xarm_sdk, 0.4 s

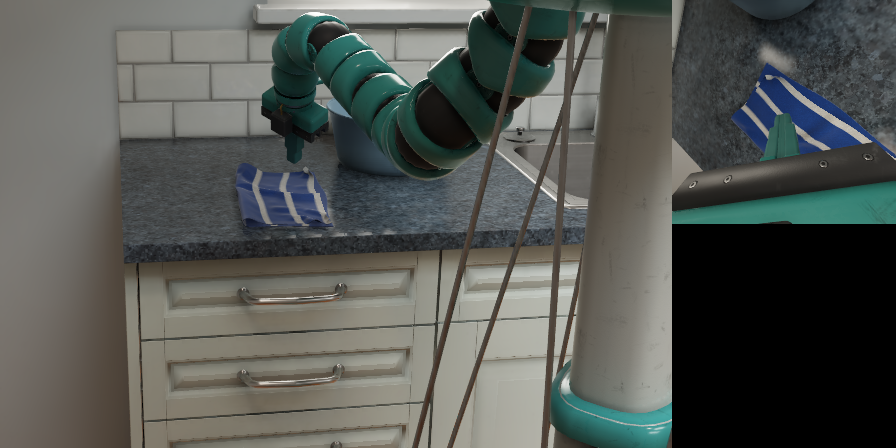R 697 -523 66, 27 -37 -89, -96 1 -29, 0. Camera -407 998 591, 52 -79 -33, -83 -56 3
arm.set_servo_cartesian([697.0, -523.4, 65.7, -161.9, -20.6, -97.3])
arm.set_gripper_position(0)

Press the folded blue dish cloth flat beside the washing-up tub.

arm.set_servo_cartesian([743.3, -557.7, 40.2, -154.5, -16.7, -115.0])
